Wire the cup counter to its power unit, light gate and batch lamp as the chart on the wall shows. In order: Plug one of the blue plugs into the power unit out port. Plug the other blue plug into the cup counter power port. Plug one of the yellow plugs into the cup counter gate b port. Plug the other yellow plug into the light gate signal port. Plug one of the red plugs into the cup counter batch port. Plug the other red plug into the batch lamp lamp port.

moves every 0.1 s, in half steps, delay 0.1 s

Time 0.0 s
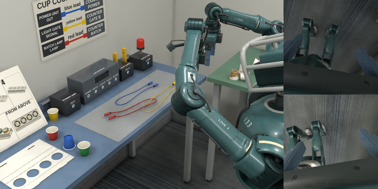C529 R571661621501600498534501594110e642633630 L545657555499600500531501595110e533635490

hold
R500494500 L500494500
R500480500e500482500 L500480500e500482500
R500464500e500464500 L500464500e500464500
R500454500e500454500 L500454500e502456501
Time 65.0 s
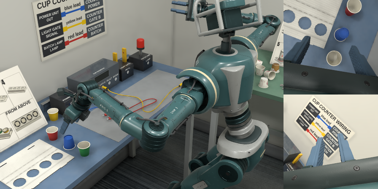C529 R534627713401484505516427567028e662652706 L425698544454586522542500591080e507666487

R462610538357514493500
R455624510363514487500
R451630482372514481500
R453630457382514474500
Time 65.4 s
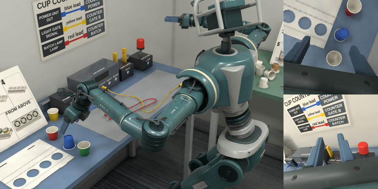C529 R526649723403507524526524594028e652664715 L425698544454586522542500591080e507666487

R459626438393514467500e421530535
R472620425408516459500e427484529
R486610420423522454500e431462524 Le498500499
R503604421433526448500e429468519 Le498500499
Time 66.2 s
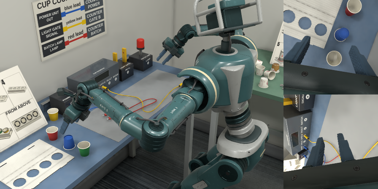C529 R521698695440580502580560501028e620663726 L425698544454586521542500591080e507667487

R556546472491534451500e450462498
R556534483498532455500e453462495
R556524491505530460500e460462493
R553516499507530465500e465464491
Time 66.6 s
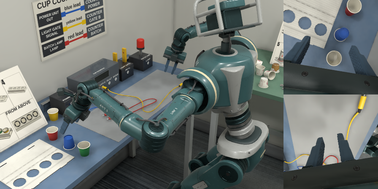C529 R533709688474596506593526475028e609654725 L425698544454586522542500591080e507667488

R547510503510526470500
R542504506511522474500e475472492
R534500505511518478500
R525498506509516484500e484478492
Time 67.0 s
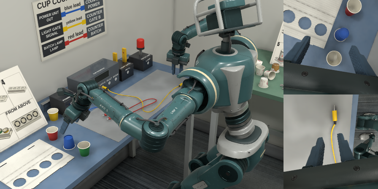C529 R544711689500599515590507457028e603648724 L425698544454586522542500591080e507667487

R520500504508512490500
R511498504504506493500
hold
R500500500
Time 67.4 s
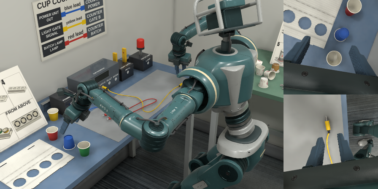C529 R548711690510597520586501449028e600644723 L425698544454586522542500591080e507667487

hold
hold
R500506500502500501500
R501512503503500499500
R500522506503502497500
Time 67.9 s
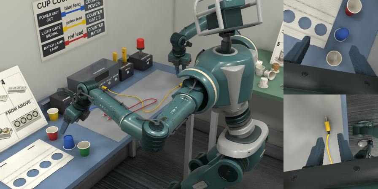C529 R548712690511597521586501449028e600645723 L425698544454586522542500591080e507667487

R499530510505502497500
R498536512505502497500
R500540513505502497500
R501538511507502498500e484508499
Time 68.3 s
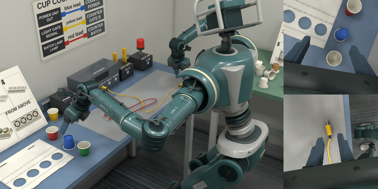C529 R548719692514596524585501448028e597647723 L425698544454586522542500591080e507667487

R499530508505502497500
R498520508
R498514506503500499500
hold
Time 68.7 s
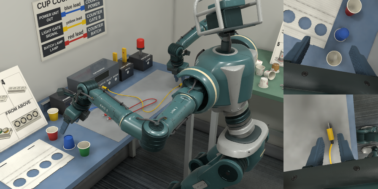C529 R548725694515595527585501447028e595649723 L425698544454586522542500591080e507666487

hold
hold
R502502501
R502506501
R501510503
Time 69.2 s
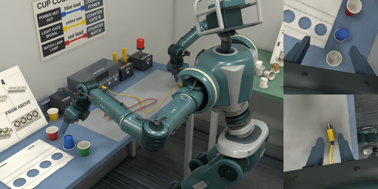C529 R548725694516595528585501447028e594650723 L425698544454586522542500591080e507666487

R501512503
R503516503
R503518503
R503516505
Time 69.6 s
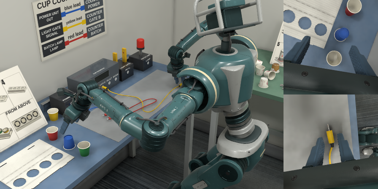C529 R549728695516595528585501447028e594651723 L425698544454586522542500591080e507666487

R501512504
R501508503
hold
R500502500
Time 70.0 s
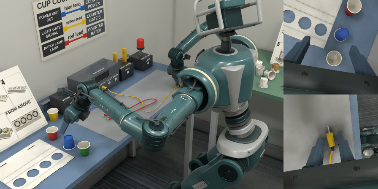C529 R549731695516595528585501447028e594652723 L425698544454586522542500591080e507666487

hold
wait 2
R500500500500500500472
hold
hold
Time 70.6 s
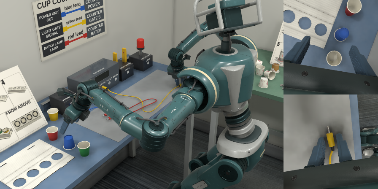C529 R549731695516595528585501447019e594653723 L425698544454586522542500591080e507666487

hold
hold
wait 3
R500490500
R500480500
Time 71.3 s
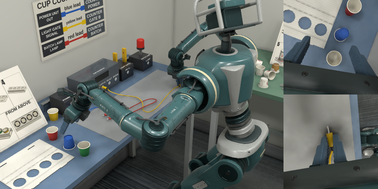C529 R549731695516595528585501447011e594653723 L425698544454586522542500591080e507666487

R500470500
R497464501500496500500
R490464505500486500500
R483470507500476500500
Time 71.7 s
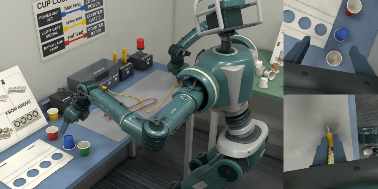C529 R549725696515595528585502448011e596650723 L425698544454586522542500591080e507666487

R472476510500470500500
R462480513500470500500e490484492
R457482515500470500500
R455484515500470500500
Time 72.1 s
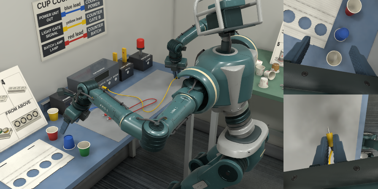C529 R544720697510595530593502464011e595647722 L425698544454586522542500591080e507667487

R453488514500470500500
R453492514502470501500
R458496513502470501500
R462500513500470500500
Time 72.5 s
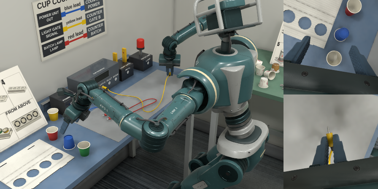C529 R532716701502595532599501489011e592646721 L425698544454586522542500591080e507667487

R463502511500470500500
R461500508499470502500
R460500508499470502500e489498496
R460502506500470500500
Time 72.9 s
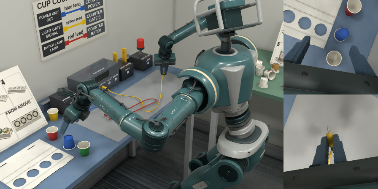C529 R524716703495595531599501512011e590647721 L425698544454586522542500591080e507667487

R460502508500470500500
R460502508500472500500
R459502510500472500500
R457502509500470500500
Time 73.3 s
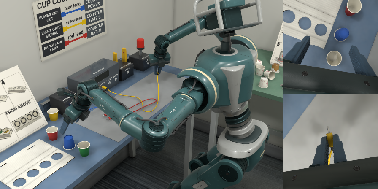C529 R515717705488595529594501534011e587647720 L425698544454586522542500591080e507667487

R456502511499470502500
R456504511499470502500
R456506513500470500500
R453508514502470501500e480506491
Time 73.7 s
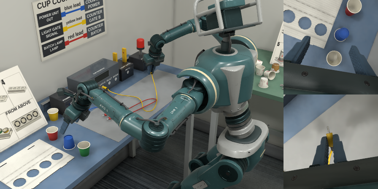C529 R505718707482595526584501554011e584649719 L425698544454586522542500591080e507667487

R449510515501470503500 Le500498500
R448512517500470500500
R446512516500472500500
R444514515499474502500
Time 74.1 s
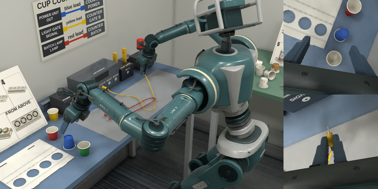C529 R494720710477595521569501572011e578651717 L425698544454586522542500591080e507666487

R450510517499482502500
R460508519500492500500
R472504514
R483504507502498501500
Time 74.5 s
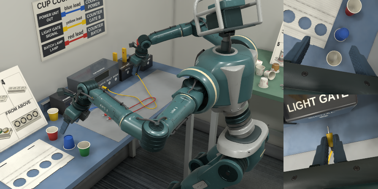C529 R483722714474595517559502581011e572655715 L425698544454586522542500591080e507666487

R492502504
hold
hold
hold
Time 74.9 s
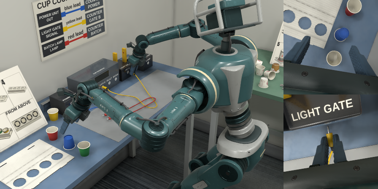C529 R481723715473595518558501581011e570656714 L425698544454586522542500591080e507666487

hold
R500498500
R497498501
hold
R495500503
R495500503
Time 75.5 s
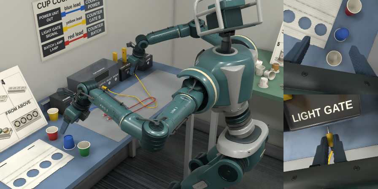C529 R481722715473595518558501581011e570656713 L425698544454586522542500591080e507666487

R495500503
R495500503
R497500503
R497500503
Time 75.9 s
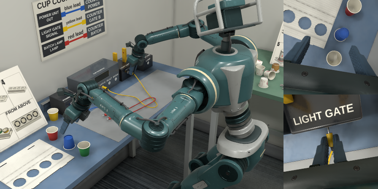C529 R480722716474595518558501581011e569657713 L425698544454586522542500591080e507666487

hold
R497498503
hold
hold
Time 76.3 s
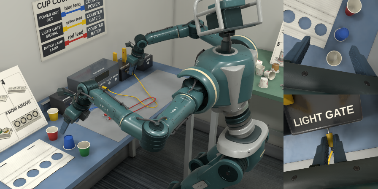C529 R479722716474595518558501581011e568657713 L425698544454586522542500591080e507666487

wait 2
R497500503
R495500503
R494500504
R492500506
R492500506
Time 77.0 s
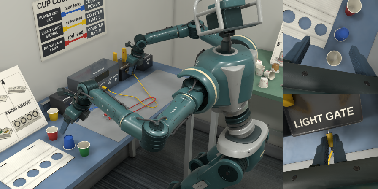C529 R479722716474595518558501581011e568657712 L425698544454586522542500591080e507666487

R492500506
R491500508
R489500509
R489502509
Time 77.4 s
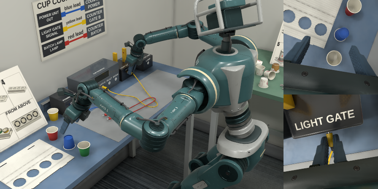C529 R478722717474595517558501581011e567658712 L425698544454586522542500591080e507666487

R489500509
R491500508
hold
R491500508
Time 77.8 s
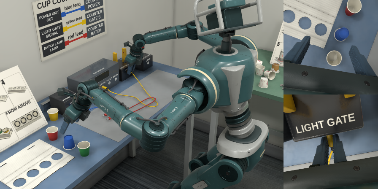C529 R477722717475595517558501581011e566658711 L425698544454586522542500591080e507666487

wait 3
R494500506
hold
hold
R496500505
R497500503
R499500502
hold
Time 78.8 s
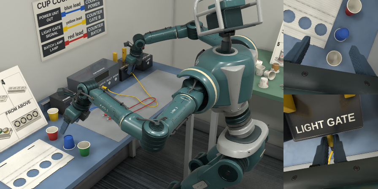C529 R477722717474595517558501581011e566658712 L425698544454586522542500591080e507666487

R500500500
hold
hold
R501498498
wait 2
R503498499500500500517
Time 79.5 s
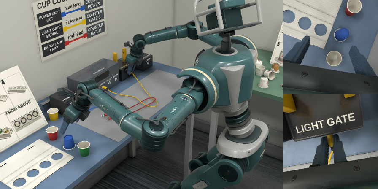C529 R477722717474595518558501581011e567658712 L425698544454586522542500591080e507666487

hold
hold
hold
hold
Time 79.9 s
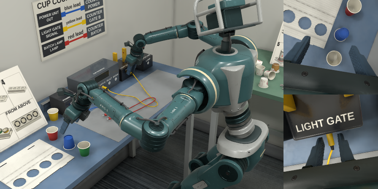C529 R478722717474595518558501581028e567658712 L425698544454586522542500591080e507666487

hold
R502492501
R504480499
R508462494e510476503
R512452489
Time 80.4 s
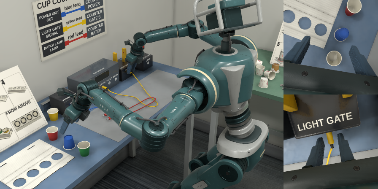C529 R478719717474595518558501581028e568657712 L425698544454586522542500591080e507666487

R516454482500494500500
R515462473498488499500
R509468459498484499500
R504472442500480500496e504478495
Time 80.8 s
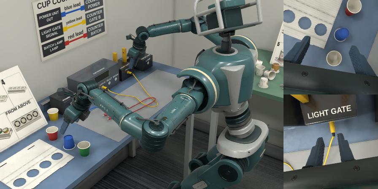C529 R481710712473595516554502584028e571651714 L425698544454586522542500591080e507666487

R501478427500478500500
R496480415500478500500
R492482409500478500500
R491486406500478500500
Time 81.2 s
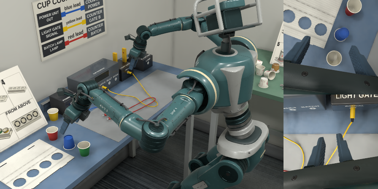C529 R481705695470595511539501592024e571647712 L425698544454586522542500591080e507667488

R487492412499478497500e470488475
R485496417499478497500
R483498423500476500500
R483500423500474500500
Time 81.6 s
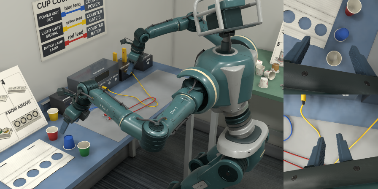C529 R479703678470595507525501597024e564645707 L425698544454586522542500591080e507667487

R481500424500474500500
R479502424500474500500e467500466
R477502423499472502500
R479502424499474502500
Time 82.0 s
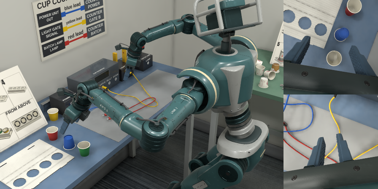C529 R475703661469595501505501600024e557646700 L425698544454586522542500591080e507667487

R481504424498474499500
R479506424500474500500
R477504423500474500500e467506453
R479502424500474500500
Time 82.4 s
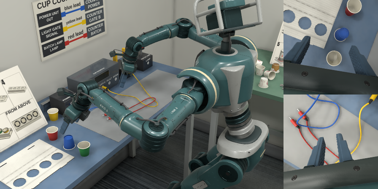C529 R469704642469595494483501598024e549648691 L425698544454586522542500591080e507667487

R480504426500474500500
R479508428499474502500
R477508429499474502500
R474512431500474500500
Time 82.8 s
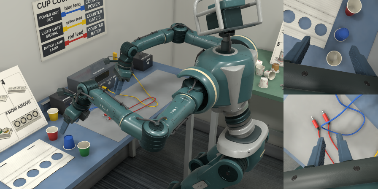C529 R465705626471595487463501593024e542651680 L425698544454586522542500591080e507666487

R467524432500474500500e472524430
R462536437499476502500
R470548456499480502500
R484556478500486500500
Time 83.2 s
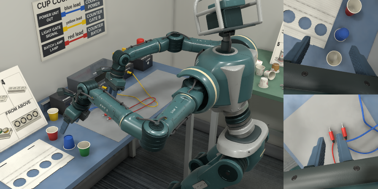C529 R458711611474595482446501584024e536657665 L425698544454586522542500591080e507666487

R491556495
R496550499499498502500
R497536501
R497522501
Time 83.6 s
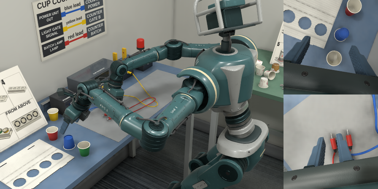C529 R456723610475595481442501582024e535665660 L425698544454586522542500591080e507666487

R500510500
hold
R499500502
hold
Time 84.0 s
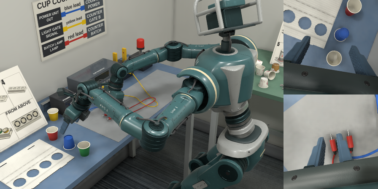C529 R456725610475595481442501582024e535666660 L425698544454586522542500591080e507666487

hold
R500502500
R502506501
R502510501
R501512503
